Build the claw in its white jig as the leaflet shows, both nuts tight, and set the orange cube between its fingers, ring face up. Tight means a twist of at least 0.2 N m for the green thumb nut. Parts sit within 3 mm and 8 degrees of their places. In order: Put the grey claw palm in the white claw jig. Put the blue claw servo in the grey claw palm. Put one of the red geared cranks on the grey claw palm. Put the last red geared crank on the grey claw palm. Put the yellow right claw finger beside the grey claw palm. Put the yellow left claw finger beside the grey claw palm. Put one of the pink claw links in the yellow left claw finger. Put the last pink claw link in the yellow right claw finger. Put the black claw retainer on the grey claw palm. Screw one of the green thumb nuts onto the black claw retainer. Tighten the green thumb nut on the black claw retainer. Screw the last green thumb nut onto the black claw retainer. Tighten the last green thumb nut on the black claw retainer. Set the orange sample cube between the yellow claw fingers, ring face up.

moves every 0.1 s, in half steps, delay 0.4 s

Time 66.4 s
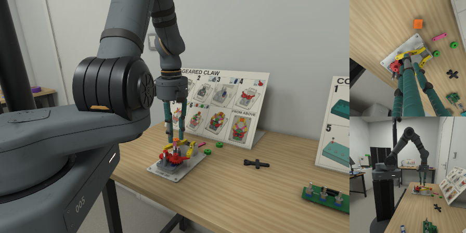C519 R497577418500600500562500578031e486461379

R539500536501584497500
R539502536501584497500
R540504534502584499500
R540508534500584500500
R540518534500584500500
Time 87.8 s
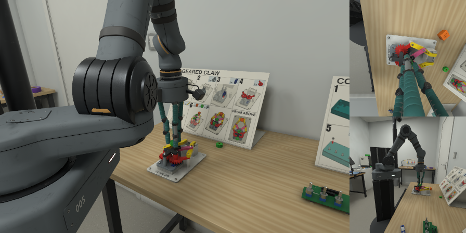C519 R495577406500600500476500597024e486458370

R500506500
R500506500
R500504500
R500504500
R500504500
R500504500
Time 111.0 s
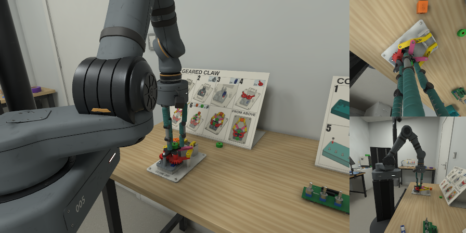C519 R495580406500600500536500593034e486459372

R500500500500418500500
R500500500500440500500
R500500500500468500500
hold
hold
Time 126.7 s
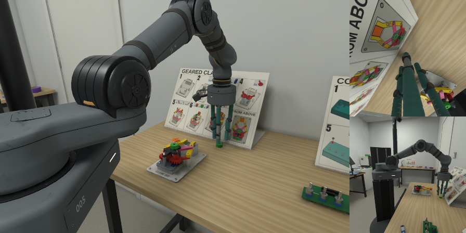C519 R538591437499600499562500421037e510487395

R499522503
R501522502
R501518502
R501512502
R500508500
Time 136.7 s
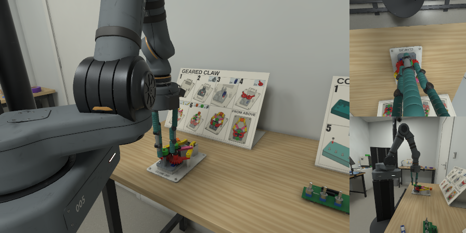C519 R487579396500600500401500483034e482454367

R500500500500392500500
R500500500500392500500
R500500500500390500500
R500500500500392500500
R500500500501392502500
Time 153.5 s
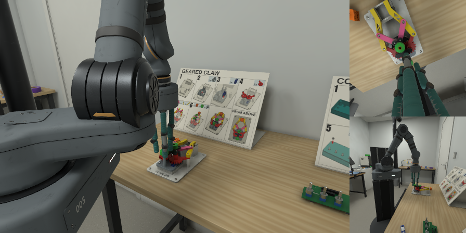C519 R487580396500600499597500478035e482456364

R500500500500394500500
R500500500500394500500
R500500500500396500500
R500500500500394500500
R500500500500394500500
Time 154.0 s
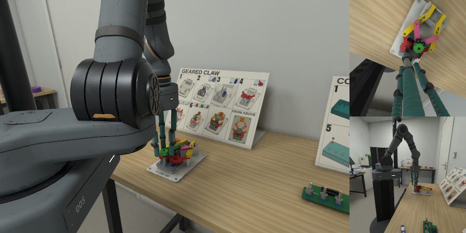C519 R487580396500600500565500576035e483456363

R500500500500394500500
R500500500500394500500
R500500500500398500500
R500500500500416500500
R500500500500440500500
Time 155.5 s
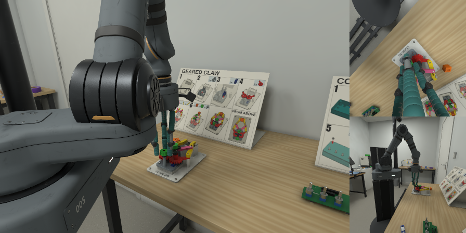C519 R487580396499600499419500559025e483457363

hold
R500500500502522499500
R500500500502548499500
R500500500500576500500
R500500500498596501500
R500500500500604500500
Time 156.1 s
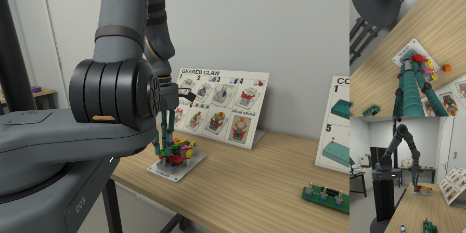C519 R487580396500600500423500564024e483457363

R500500500500604500500
R500500500500604500500
R500500500498606501500
R500500500500606500500
R500502500501606502500
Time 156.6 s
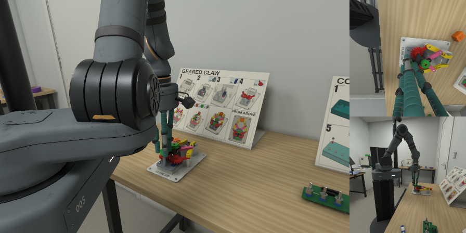C519 R487580396500600500497500600024e483457363

R500502500501606502500
R500500500499604503500
R498500501498604501500
R498500501500606500500
R498502501501606502500
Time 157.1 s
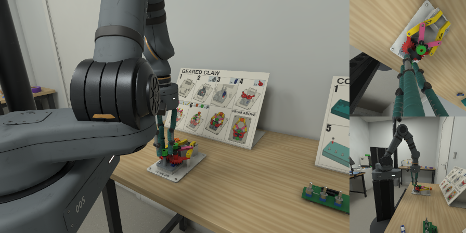C519 R487580396500600500576500566024e483456363

R500500500501606502500
R500500500501606502500
R498500501500606500500
R498500501500604500500
R500500500501604502500
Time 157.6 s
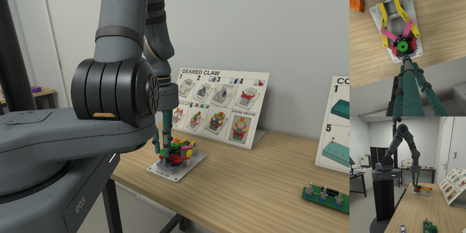C519 R487580396500600500594500465024e483456364

R500500500501606502500
R498500501500604500500
R498500501500604500500
R498500501500606500500
R500500500501604502500
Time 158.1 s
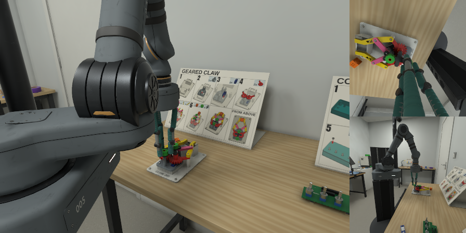C519 R487580396500600500522500402024e483456365

R500500500501604502500
R498500501500606500500
R498500501500602500500
R498500501500584500500
R500500500501560502500
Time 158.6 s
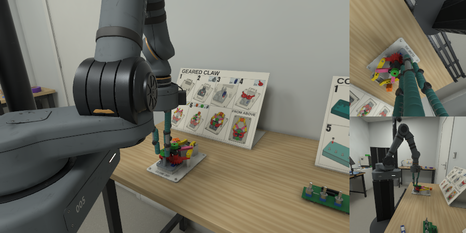C519 R487580396500600500432499427024e482455366

R500500500501534502500
hold
hold
R498500501500500500510
R498500501500496500500
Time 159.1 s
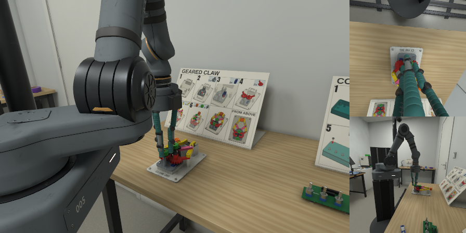C519 R487580396499600500401499485024e482455367

R498500501500478500500
R500500500502454499500
R500500500502426499500
R500500500500404500500
R500500500500394500500
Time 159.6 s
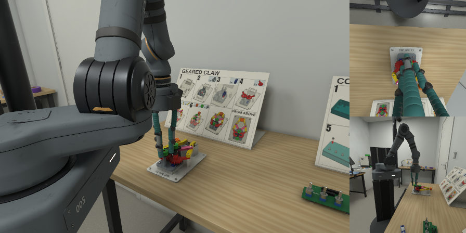C519 R487580396500600499402500479034e482455367

R500500500500392500500
R500500500500392500500
R502500499500392500500
R500500500500392500500
R500500500500392500500
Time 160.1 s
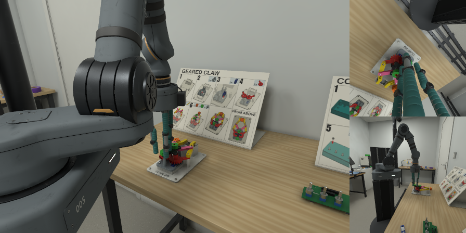C519 R487580396500600500443500418034e482455366

R500500500500394500500
R500500500500392500500
R500500500500392500500
R500500500500392500500
R500500500500392500500
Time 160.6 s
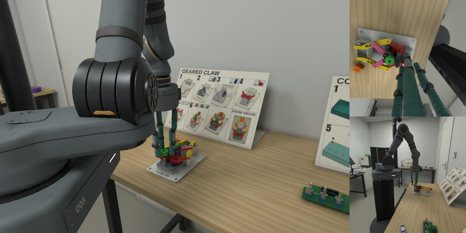C519 R487580396500600500548500412034e482456365

R500500500500394500500
R500500500500394500500
R500500500500394500500
R500500500500394500500
R500500500500392500500
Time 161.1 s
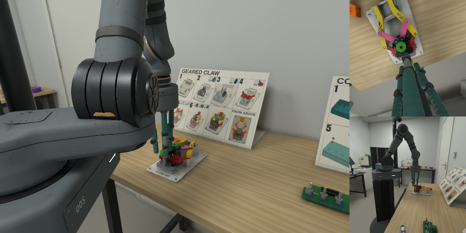C519 R487580396500600500600500493034e483456364

R500500500500392500500
R500500500500392500500
R500500500499392498500
R500500500501392497500
R500500500500392500500
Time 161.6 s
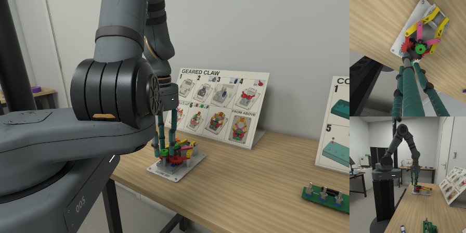C519 R487580396499600500560501580034e483457363

R502500499500396500500
R501500502500416500500
R498500501500440500500
R500500500500468500500
R500500500500488500500
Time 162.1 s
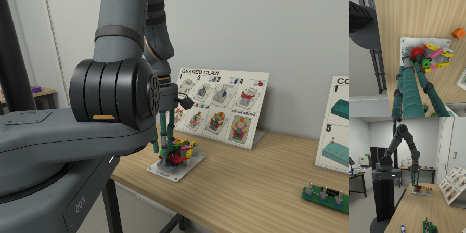C519 R487580396500600500474500597034e483457363

hold
R500500500500500500476
hold
hold
hold
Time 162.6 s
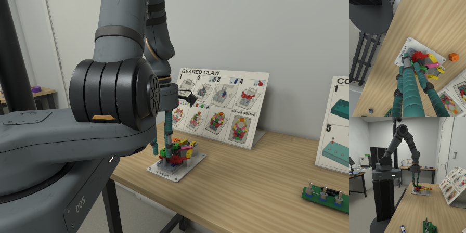C519 R487580396500600500440500580034e483457363

hold
hold
hold
hold
R498500501500522500500
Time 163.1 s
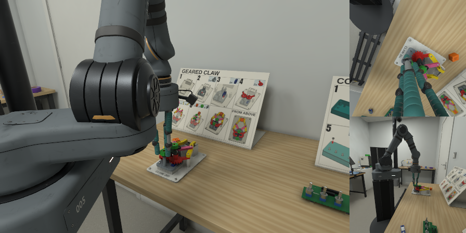C519 R487580396500600500440500580024e483457363

R498500501500548500500
R500500500500572500500
R500500500501590502500
R500500500501600502500
R498500501500602500500
R498500501500604500500
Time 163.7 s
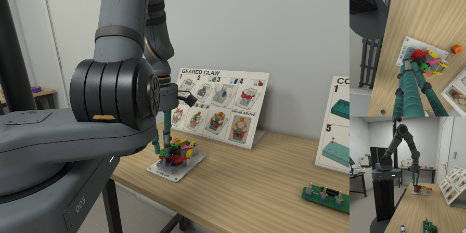C519 R487580396500600500467500595024e483457363

R500500500501602502500
R500500500501602502500
R498500501501602502500
R498500501500602500500
R498500501501602502500
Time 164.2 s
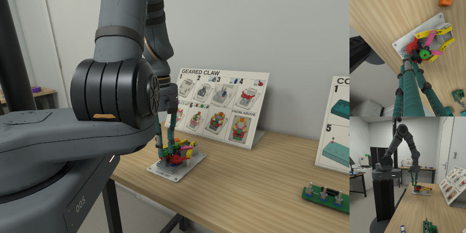C519 R487580396500600500557500582024e483456364

R500500500501602502500
R498500501501602502500
R498500501501602502500
R498500501501598502500
R498500501501582502500
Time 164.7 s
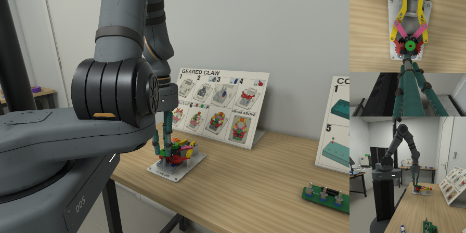C519 R487580396500600500600500501024e483456364

R498500501501562502500
R498500501501552502500
R498500501501550502500
R498500501501550502500
R498500501501550502500
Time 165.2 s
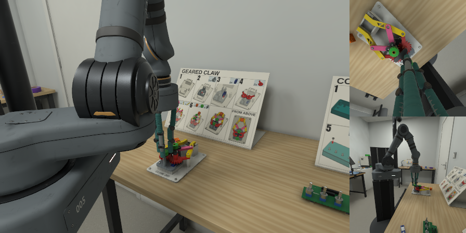C519 R487580396500600500570500429024e482456365

R498500501501552502500
R498500501501552502500
R498500501501552502500
R498500501501548502500
R498500501500538500500
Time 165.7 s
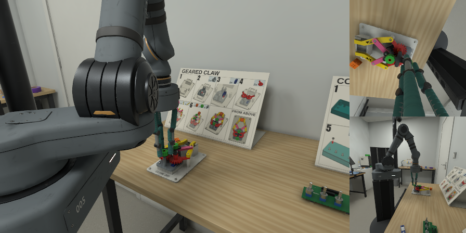C519 R487580396500600500531500405024e482456365

R498500501500526500500
R498500501501520502500
R500500500500496500500
hold
hold
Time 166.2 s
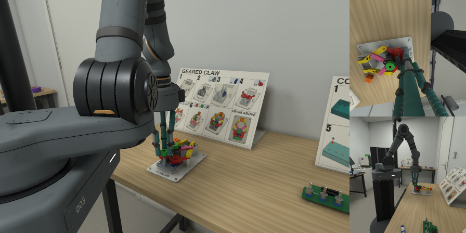C519 R487580396500600499494499400024e482455366

hold
hold
R498500501500516500500
R498500501501532502500
R500500500501526502500
hold
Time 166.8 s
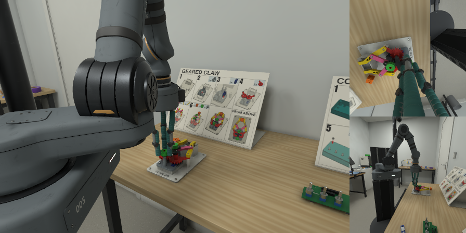C519 R487580396500600499495499400024e482455366

hold
R500500500500502500510
hold
hold
hold
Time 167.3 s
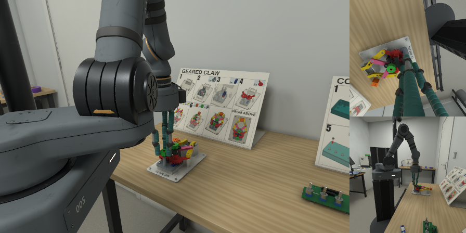C519 R487580396500600500481500402024e482455366

R500496500
R501476502
R500456508500492500503
R507456536500464500500
R514470565500436500505
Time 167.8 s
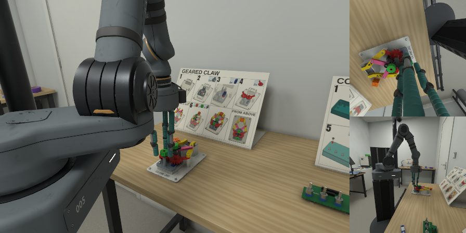C519 R487580396500600500480500402034e482455366

R520484582498422501500
R520490584499418498500
R519496580501420497500
R519498580502420499500
R520504582500420500500
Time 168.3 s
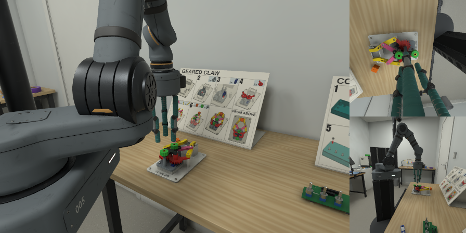C519 R490571408499600499520499402039e482455367

R518510583500420500500
R517522581502420499500
R517536572502426499500
R513554546502452499500
R507562521504480499500
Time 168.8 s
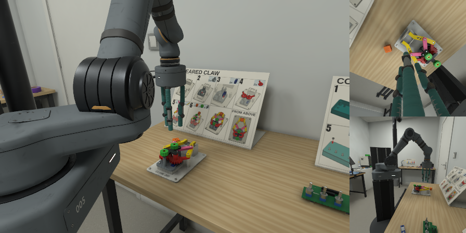C519 R495571429499600498582500442039e484463383

R501552504
R499534498
R499516498
hold
R500500500500500500500
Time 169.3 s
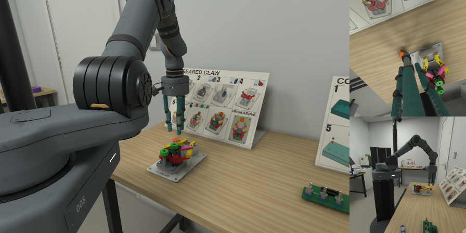C519 R497584440500600499597500476039e487474395

hold
hold
R500510500
R500520500
R500528500500498500500
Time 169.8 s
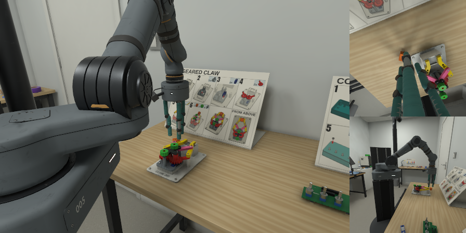C519 R497586440500600500597500476039e487475395

R500528500
R500522500
R502514499
R502508499
R500506500500500500478
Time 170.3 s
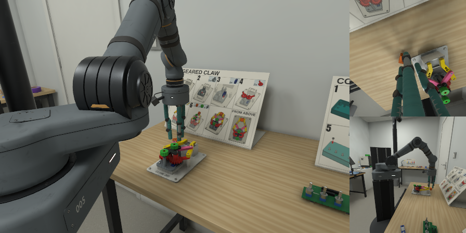C519 R497591440500600499597500477039e487478397

hold
hold
hold
hold
hold
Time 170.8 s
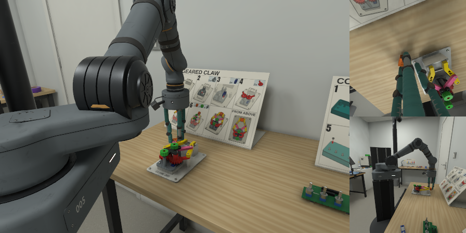C519 R497594440500600499597500477035e488480398

hold
hold
R502482499497498497500
R504466501491494492500
R510472505474484479500
R518486509457472463500
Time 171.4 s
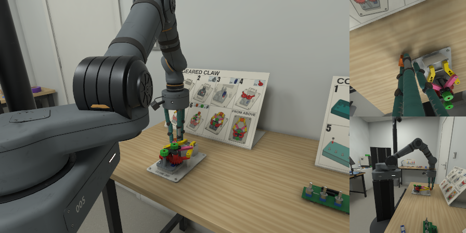C519 R497594440500600499597500477029e488479398

R523496512446468456500
R525498513443468457500
R526500511439468460500
R522502510440470464500
R515502508451478469500
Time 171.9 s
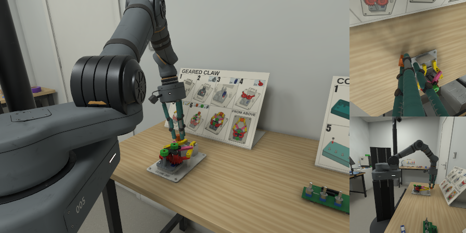C519 R500588441518596479598480493029e481481406

R511502507461484477500
R509504503472488484500
R506510498482494491500e466616500
R501512496490498495500e478586490
R498510492e489546491
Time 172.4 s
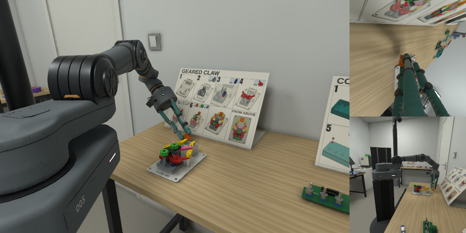C519 R506588444553565445585459534029e460518430

hold
R501502497
hold
hold
hold
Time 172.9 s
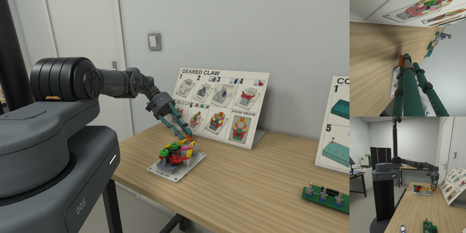C519 R507590444558557442582459540029e456535430

R500500506500496500500e510490497
R501500504500492500500e526482490
R504500499501490502500
R503500497501492504500
R501498502501488502500
R502500506500480500500
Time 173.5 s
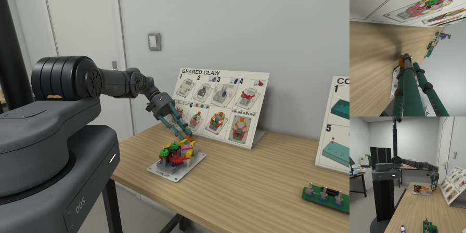C519 R507590444559557443581458542029e458534429

R505502503498476501500
R506502500498476501500
R503504503498482501500
R499506503
R497508503500498500500
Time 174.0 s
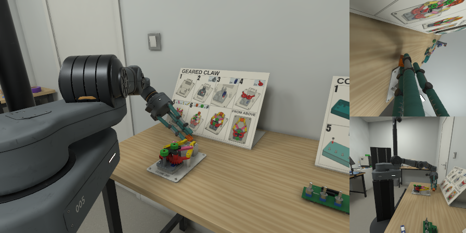C519 R508590445566557452574459553029e461531423

R495508504
R493506504
R489510506
R488514508
R488516508501500502500
